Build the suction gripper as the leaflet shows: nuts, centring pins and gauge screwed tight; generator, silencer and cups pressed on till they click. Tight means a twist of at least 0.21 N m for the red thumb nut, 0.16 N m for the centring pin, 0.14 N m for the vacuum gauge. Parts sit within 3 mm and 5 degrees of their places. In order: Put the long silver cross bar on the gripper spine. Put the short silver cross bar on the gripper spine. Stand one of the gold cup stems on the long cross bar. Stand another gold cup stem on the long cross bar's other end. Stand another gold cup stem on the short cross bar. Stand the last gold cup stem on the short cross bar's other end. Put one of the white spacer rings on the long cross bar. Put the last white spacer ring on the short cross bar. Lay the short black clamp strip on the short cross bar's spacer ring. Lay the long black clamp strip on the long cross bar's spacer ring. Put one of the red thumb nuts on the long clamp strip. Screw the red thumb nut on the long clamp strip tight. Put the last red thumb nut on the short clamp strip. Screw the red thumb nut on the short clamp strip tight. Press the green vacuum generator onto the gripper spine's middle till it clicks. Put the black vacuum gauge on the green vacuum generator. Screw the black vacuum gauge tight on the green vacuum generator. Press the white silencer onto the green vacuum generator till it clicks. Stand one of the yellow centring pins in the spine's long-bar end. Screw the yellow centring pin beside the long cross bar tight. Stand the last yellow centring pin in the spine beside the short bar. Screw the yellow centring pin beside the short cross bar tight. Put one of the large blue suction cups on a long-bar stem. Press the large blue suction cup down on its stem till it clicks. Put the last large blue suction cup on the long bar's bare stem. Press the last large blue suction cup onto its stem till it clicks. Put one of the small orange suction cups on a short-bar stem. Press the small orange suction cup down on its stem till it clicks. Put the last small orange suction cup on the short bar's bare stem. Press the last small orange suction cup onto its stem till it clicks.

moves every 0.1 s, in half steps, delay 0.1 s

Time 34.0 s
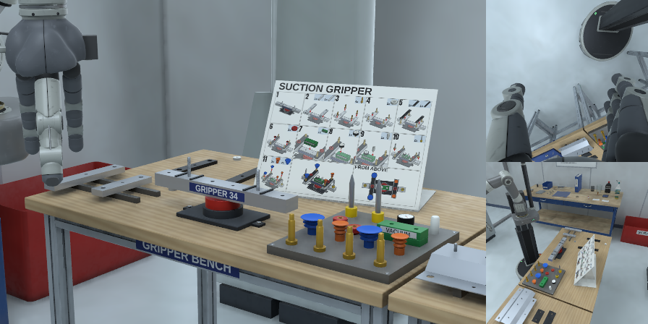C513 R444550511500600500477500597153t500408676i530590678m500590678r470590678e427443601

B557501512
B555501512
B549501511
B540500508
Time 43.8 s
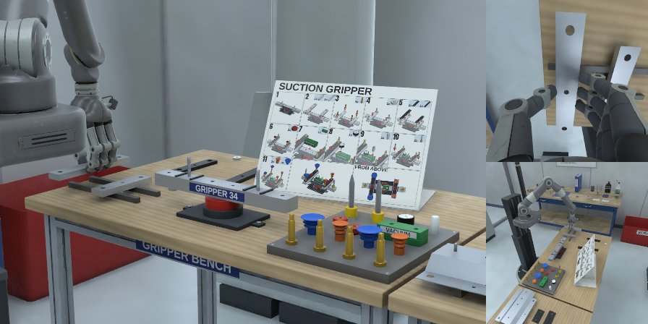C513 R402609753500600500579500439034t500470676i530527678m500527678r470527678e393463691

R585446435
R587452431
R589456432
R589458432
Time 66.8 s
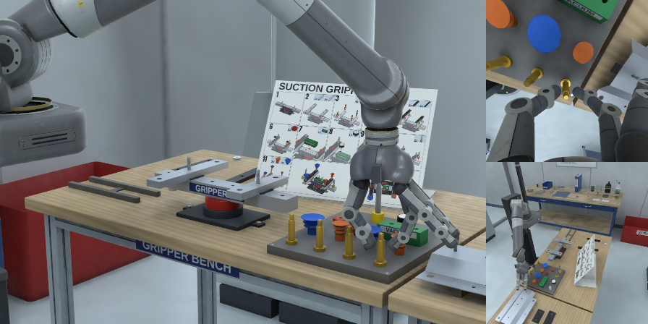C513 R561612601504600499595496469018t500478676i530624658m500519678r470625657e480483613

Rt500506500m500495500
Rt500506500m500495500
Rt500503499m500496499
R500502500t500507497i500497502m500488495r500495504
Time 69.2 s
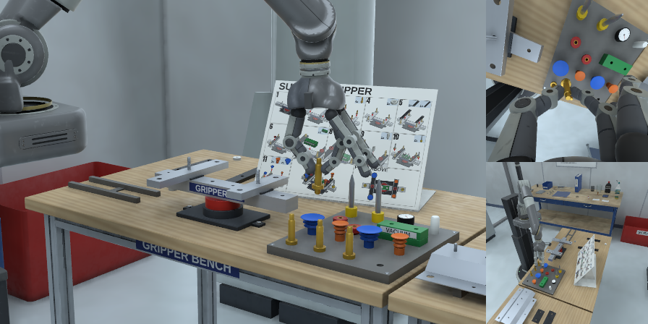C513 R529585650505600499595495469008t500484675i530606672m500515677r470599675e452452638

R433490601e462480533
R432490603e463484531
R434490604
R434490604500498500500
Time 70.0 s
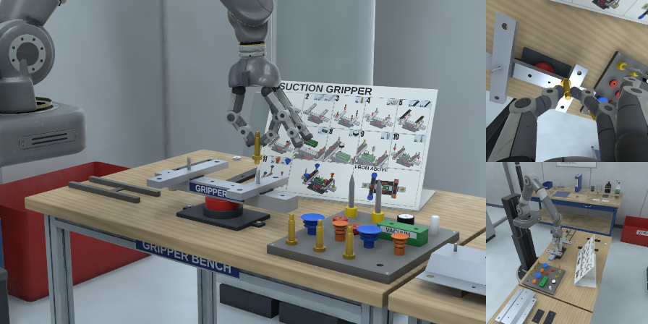C513 R501581693505600498595494470008t500484675i530606672m500515677r470599675e435447654

R432498603
R435504597
R441510589
R456520568
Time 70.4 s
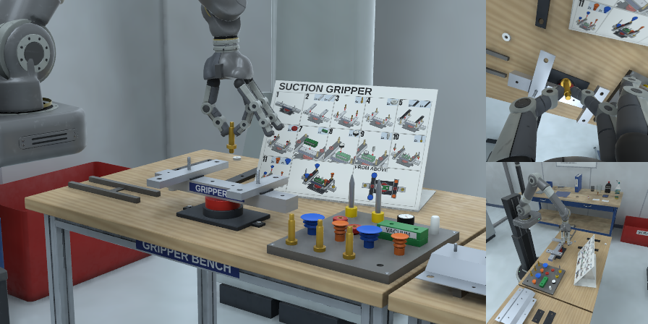C513 R487581715505600498595494470008t500484675i530606672m500515677r470599675e429450664

R472526544
R485522522
R494514508
R499508502
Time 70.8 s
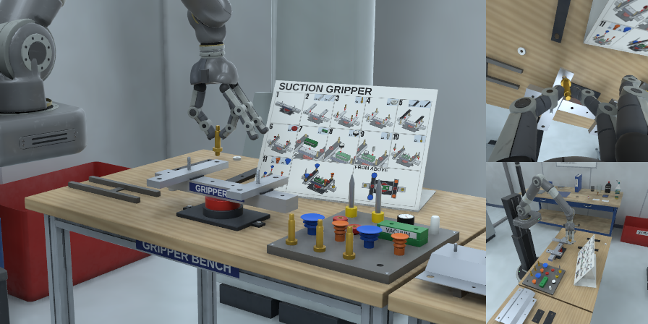C513 R481586724505600498595494470008t500484675i530606672m500515677r470599675e429453669

hold
hold
hold
hold
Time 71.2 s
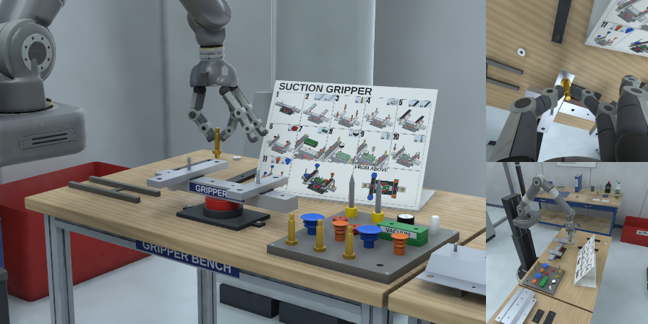C513 R481587724505600498595495470008t500484675i530606672m500515677r470599675e429453669

R497504501500500496500
R497508501498500495500
R497510501
R502508501
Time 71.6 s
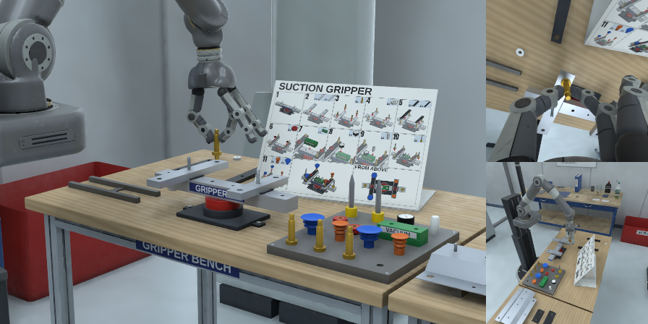C513 R481589724508600497595492470008t500484675i530606672m500515677r470599675e428453670

R503508499
R501508498
R497504501
hold
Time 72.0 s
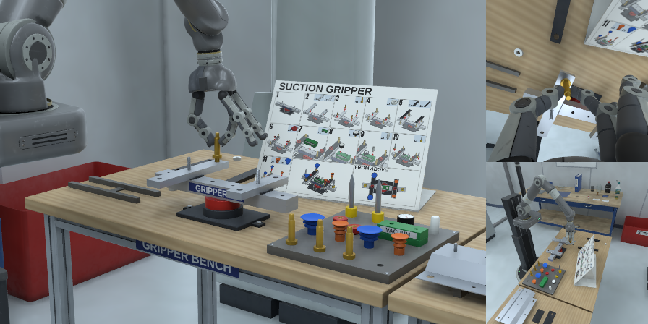C513 R481590724507600498595492470008t500484675i530606672m500515677r470599675e429454671

R500500500501500498500
hold
hold
R500508500
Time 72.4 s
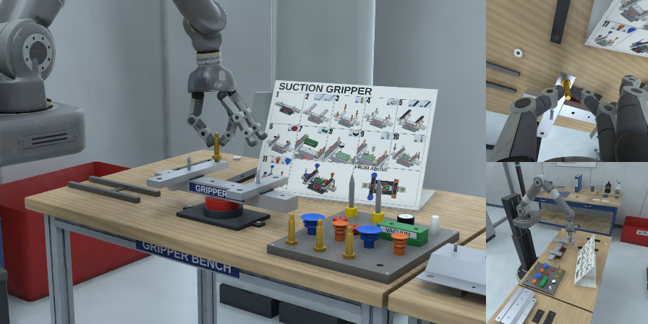C513 R481590724508600498595491470008t500484675i530606672m500515677r470599675e428454671

R500516500
R498512499
hold
hold
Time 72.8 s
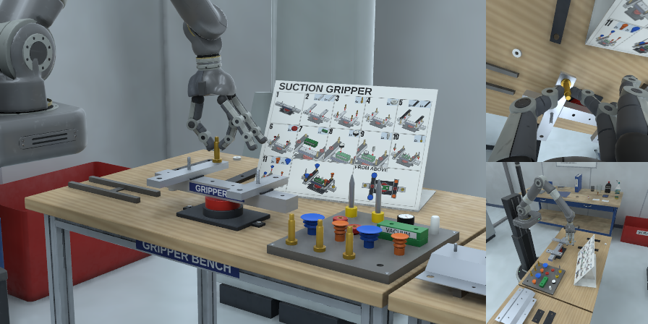C513 R481592724508600498595491470008t500484675i530606672m500515677r470599675e429455672

R501500498
hold
hold
R500500500t500507498i500501499m500489496
Rt500501500i500501500m500499500
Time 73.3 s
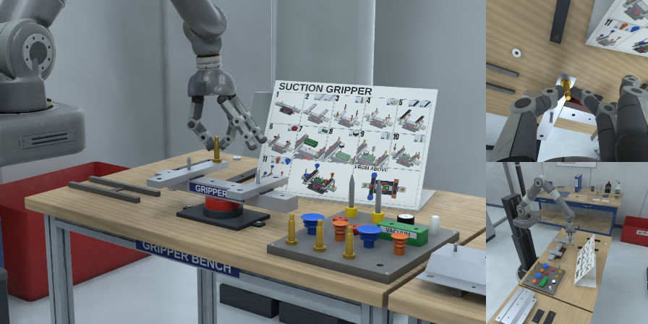C513 R481593724508600498595491470008t500484676i530605672m500515678r470599675e429455672

Rt500498500m500501500
Rt500497500i500502499m500502500
Rt500496499m500503499
Rt500492500i500506496m500508500r500507496
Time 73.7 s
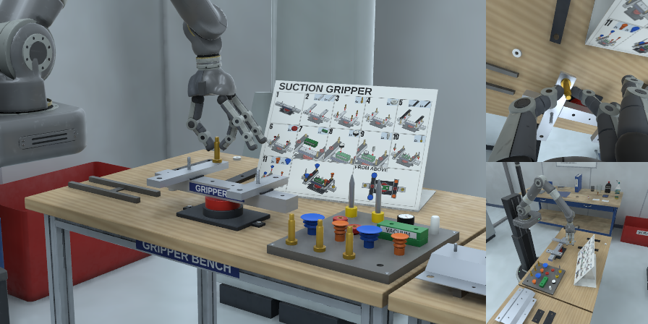C513 R481593724508600498595491470013t500481676i530606671m500517678r470599675e429455672

Ri500511492r500514491
Rt500494500i500509493m500505500r500515491
Rt500497500i500509493m500502500r500514490
Ri500509492r500513490
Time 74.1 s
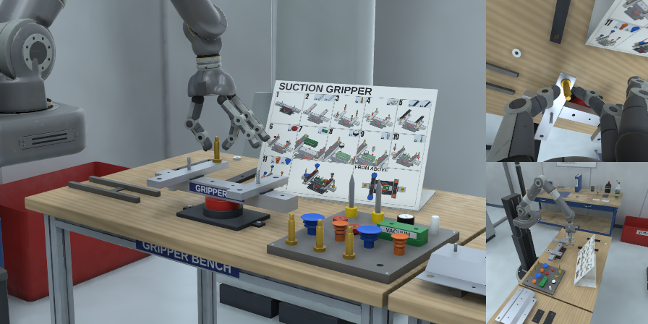C513 R481593724508600498595491470027t500474676i530615665m500524678r470613667e429455672

Ri500508493r500510492
Ri500506495
Rr500503497
hold
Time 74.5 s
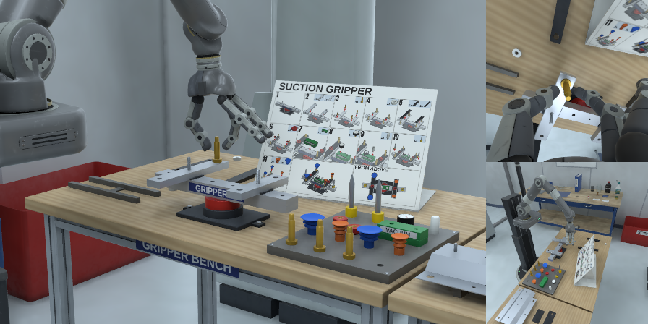C513 R481593724508600498595491470028t500474676i530625657m500524678r470624658e429455672

hold
R500476500r500504497
R503450495
R517442470500502500500r500503497
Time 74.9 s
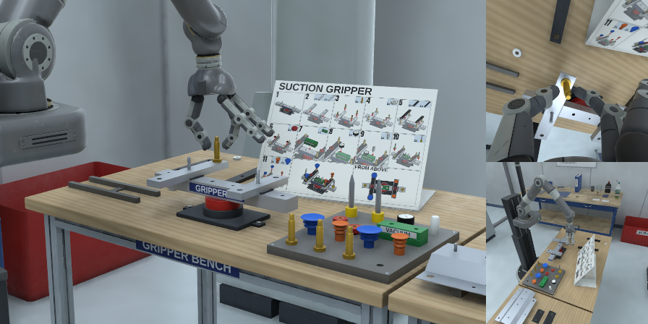C513 R481589724508600498595491470028t500474676i530625657m500524678r470623659e427452669

R532448442499506502500
R550470420501512503500
R561490403501516503500
R562504395499518502500
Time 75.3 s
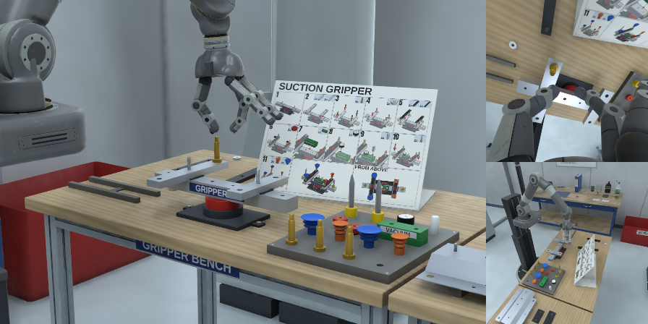C513 R489580710507600498593492463028t500474676i530625657m500524678r470625657e429447659

R561508396501520503500
R560512398502520501500e535500464
R561512396500516500500e535502464
R561514396499514502500
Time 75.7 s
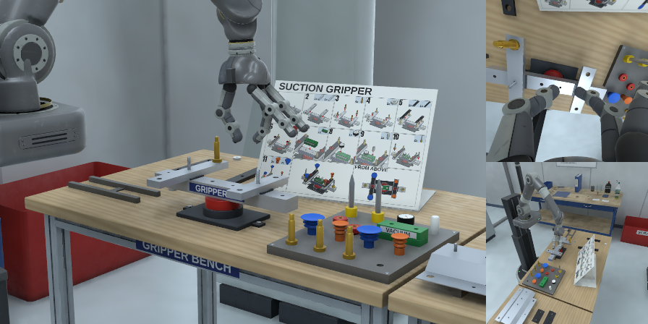C513 R503582687506600498587494450028t500474676i530625657m500524678r470625657e436447651

R560514398500514500500
R560514398500514500500
R561512396500514500500
R561514396500516500500
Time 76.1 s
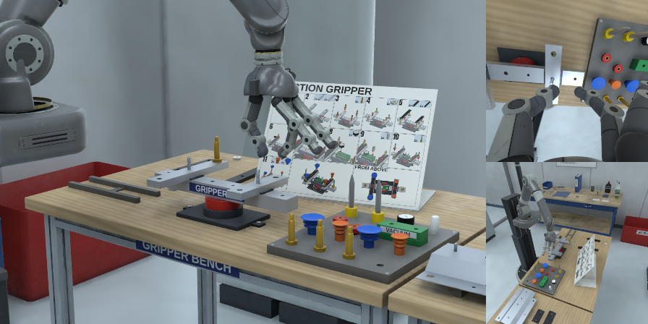C513 R518585661504600498580495440028t500474676i530625657m500524678r470625657e445449644

R561514396500516500500
R560514398500516500500
R560514398500516500500
R560518398500522500500
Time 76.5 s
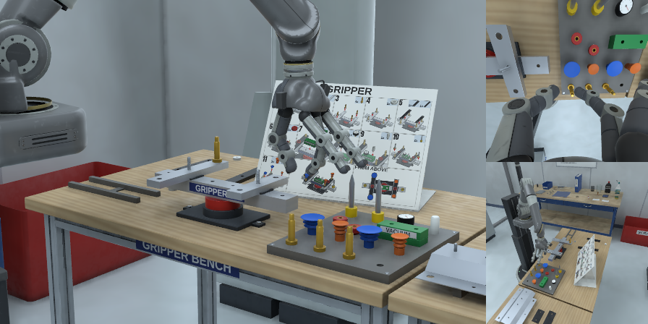C513 R530588641503600497573496432028t500474676i530625657m500524678r470625657e455455637

R560522400500526500500
R557528405500516500500
R551532414500508500500
R536534435
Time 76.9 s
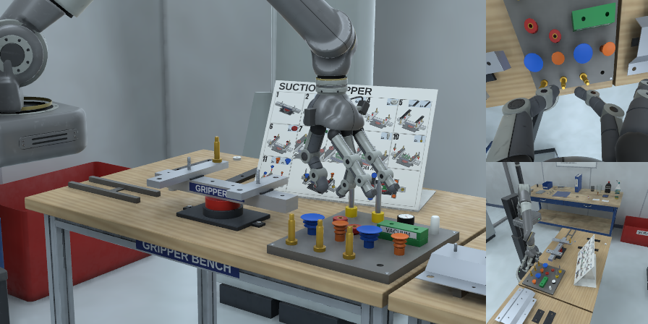C513 R544595616502600497562497422028t500474676i530625657m500524678r470625657e467464629

R524532460501504498500
R511524481
R503516495
R501508498
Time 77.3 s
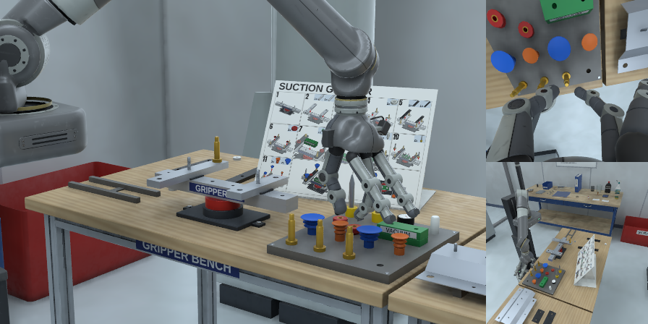C513 R548600611502600498561497421028t500474676i530625657m500524678r470625657e471469626

hold
hold
hold
hold
R499514502
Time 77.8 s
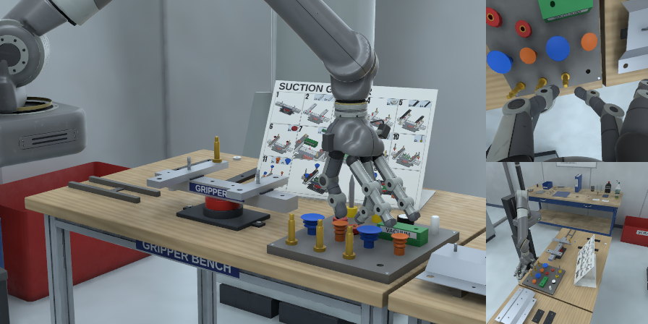C513 R548601610502600498561497421028t500474676i530625657m500524678r470625657e471469626

R500528500
R500538500e515520496
R502538501498502499500e515520496
R500532500
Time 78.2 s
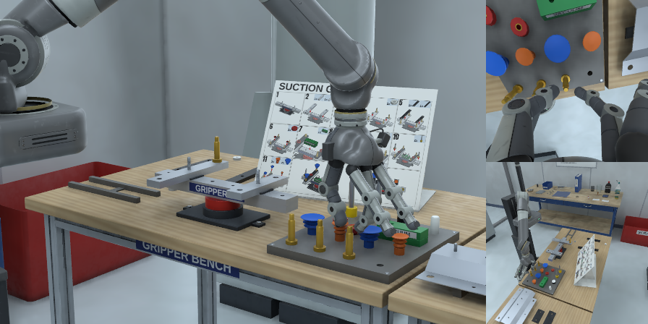C513 R548607611502600497561497421028t500474676i530625657m500524678r470625657e474473625

R500524500500500500500
hold
R498504499
hold
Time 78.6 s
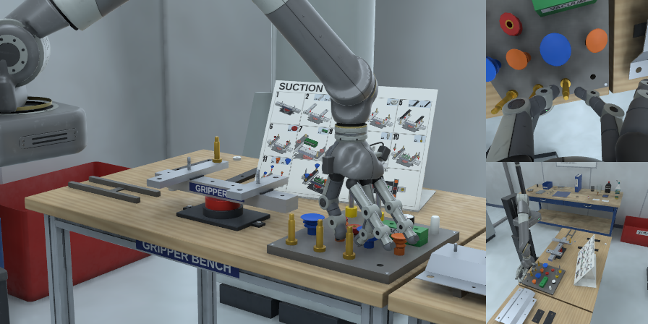C513 R548612610502600497560496420028t500474676i530625657m500524678r470625657e475475625

hold
Rt500504500m500496500
Rt500505500
Rm500496500
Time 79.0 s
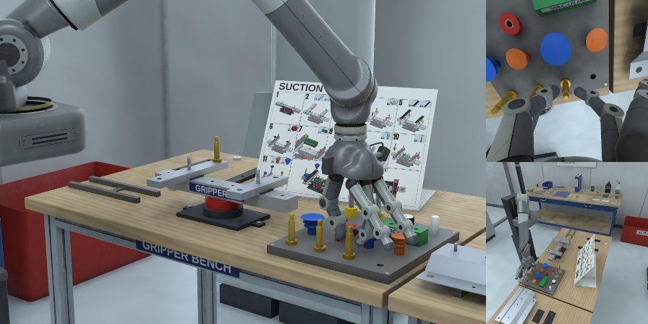C513 R548612610502600497560496420023t500476676i530625657m500522678r470625657e475475625

Rt500505500m500495500
Rt500505500
Rt500505500m500496500
Rt500505500m500495500
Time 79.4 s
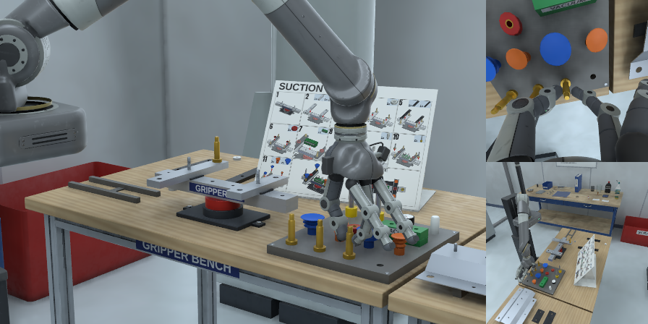C513 R548612610502600497560496420013t500481676i530625657m500517678r470625657e475475625

Rt500505500
Rt500502499m500497499
Rt500507497i500497502m500489495r500495504
Rt500512494i500493506m500481491r500493506
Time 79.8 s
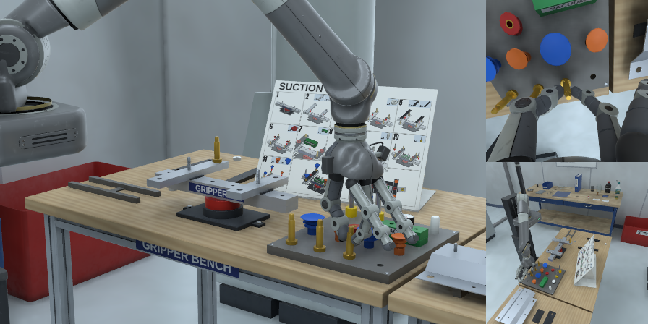C513 R548612610502600497560496420010t500483676i530624658m500516678r470624657e475475625

Rt500514494i500492506m500479490r500493506
Ri500492506m500479491r500492506
Ri500492506r500492506
Ri500492505r500492506
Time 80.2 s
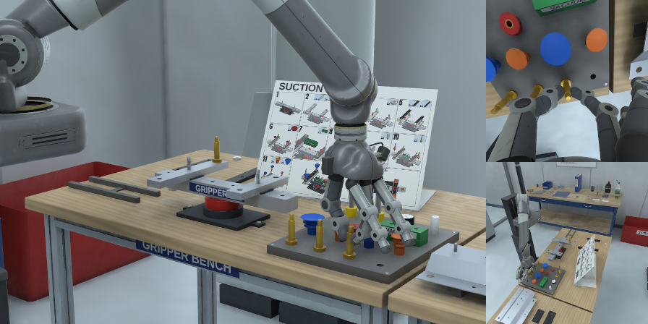C513 R548612610502600497560496420008t500484675i530614665m500515677r470615665e475475625

Ri500492505r500492505
Ri500492505r500492505
R499494502i500492505r500492505
R499476502i500492505r500492505
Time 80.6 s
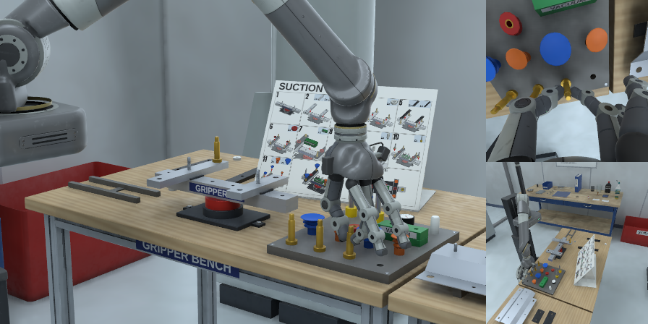C513 R548612611502600497560496420008t500484675i530605671m500515677r470605671e475475625

R496454503i500492504r500492504
R487428509
R474410521
R454414540i500497501r500496501
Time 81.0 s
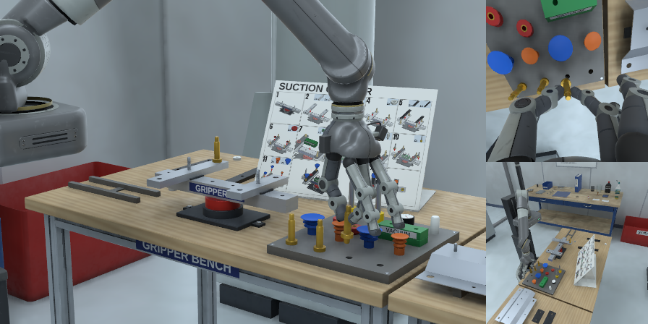C513 R545597613503600497560496420008t500484675i530597675m500515677r470597675e468465627

R433430556
R421450566
R415464570497500501500
R411478573
